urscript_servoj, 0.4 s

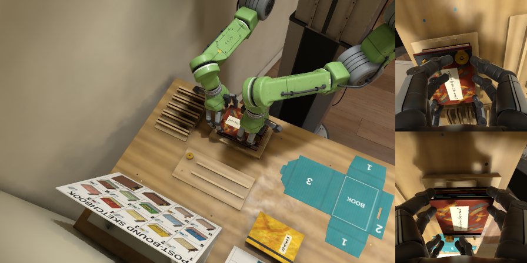R joints -6 -32 49 78 154 118 -45, 364 -104 52, -5 24 -97, -98 -22 0, 84, tips 18 -50 147, 18 50 147, -18 55 146, -18 -54 146. L joints -31 -19 37 86 133 130 -13, 369 23 78, 0 0 -100, 100 5 0, 27, tips 19 22 147, 18 -22 147, -18 -29 147, -18 29 147. Torso joints 842. Base. Camera 779 252 1014, -28 -36 -89, -66 75 -9
servoj([-0.1124, -0.5647, 0.8489, 1.3681, 2.6928, 2.0627, -0.7806]) # right
rq_move(84) # right
set_thumb([0.018, -0.050, 0.147]) # right
set_index([0.018, 0.050, 0.147]) # right
set_middle([-0.018, 0.055, 0.146]) # right
set_ring([-0.018, -0.054, 0.146]) # right
servoj([-0.5422, -0.3332, 0.6486, 1.4946, 2.3188, 2.2732, -0.2346]) # left
rq_move(200) # left
set_thumb([0.019, 0.022, 0.147]) # left
set_index([0.018, -0.022, 0.147]) # left
set_middle([-0.018, -0.029, 0.147]) # left
set_ring([-0.018, 0.029, 0.147]) # left
set_torso([0.842])
set_base([0.000, 0.000, 0.0000])

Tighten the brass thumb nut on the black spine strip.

servoj([-0.1171, -0.5615, 0.8407, 1.3648, 2.6957, 2.0497, -0.7709]) # right
set_middle([-0.018, 0.050, 0.147]) # right
set_ring([-0.018, -0.050, 0.146]) # right
servoj([-0.5421, -0.3349, 0.6617, 1.4937, 2.3062, 2.2924, -0.2475]) # left
rq_move(201) # left
set_thumb([0.019, 0.022, 0.146]) # left
set_index([0.018, -0.021, 0.147]) # left
set_base([0.000, 0.000, 0.0003])
